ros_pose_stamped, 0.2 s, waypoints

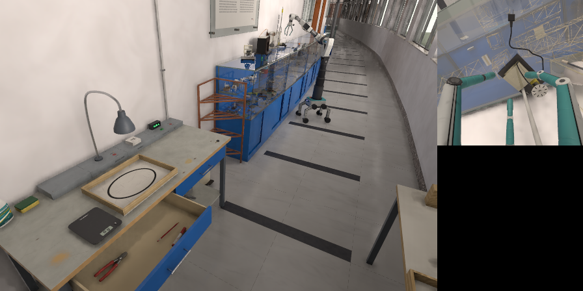R 533 -492 1401, 9 -11 -99, 99 8 8, 78, tips 0 -45 199, 39 22 199, -40 23 199. Base. Camera 2048 4100 1778, -6 -87 -49, -100 7 1
pose: {position: {x: 0.5327, y: -0.4916, z: 1.4009}, orientation: {x: 0.680, y: 0.730, z: -0.008, w: 0.070}}
gripper: {position: 0.0781}
thumb: {thumb_x: 0.0000, thumb_y: -0.0455, thumb_z: 0.1994}
index: {index_x: 0.0394, index_y: 0.0223, index_z: 0.1989}
middle: {middle_x: -0.0396, middle_y: 0.0226, middle_z: 0.1992}
base: {forward: 0.0000, left: 0.0000, turn_left: 0.000}

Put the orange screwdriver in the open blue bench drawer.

pose: {position: {x: 0.4836, y: -0.5152, z: 1.3993}, orientation: {x: 0.704, y: 0.708, z: -0.009, w: 0.057}}
gripper: {position: 0.0787}
thumb: {thumb_x: 0.0000, thumb_y: -0.0457, thumb_z: 0.1994}
index: {index_x: 0.0398, index_y: 0.0224, index_z: 0.1989}
middle: {middle_x: -0.0399, middle_y: 0.0227, middle_z: 0.1992}
